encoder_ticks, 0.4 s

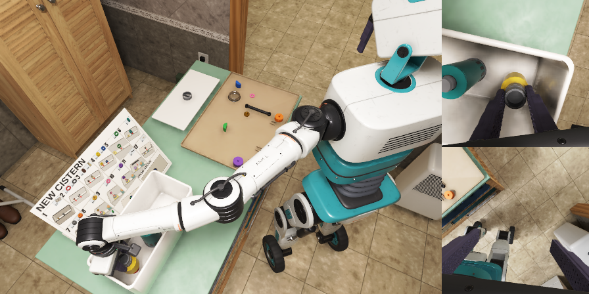R joints 122 48 -83 115 123 -107 73, 335 -191 1179, 0 0 -100, 0 -100 0, 128. L joints 86 120 -98 39 -80 84 165, -66 819 944, 0 0 -100, -92 39 0, 37. Torso joints 397. Base. Camera -344 604 1849, 53 -16 -83, -30 -95 0
3432,2593,1098,3357,3449,833,2883,128,3027,3412,932,2486,1139,3008,3923,37,397,0,0,2048

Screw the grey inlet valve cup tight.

3431,2594,1098,3359,3448,834,2883,128,3057,3412,944,2478,1106,3021,3787,0,399,0,0,2048
